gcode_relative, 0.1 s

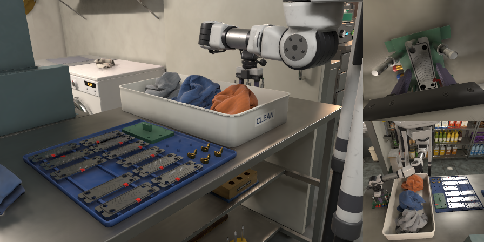R 493 -549 43, 0 1 -100, -94 34 1, 63. Base. Camera 205 821 403, 39 -86 -33, -91 -40 -3

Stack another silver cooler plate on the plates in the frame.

G91 G1 X0.0 Y0.0 Z0.0 A0.0 B0.0 C0.0 S63.9
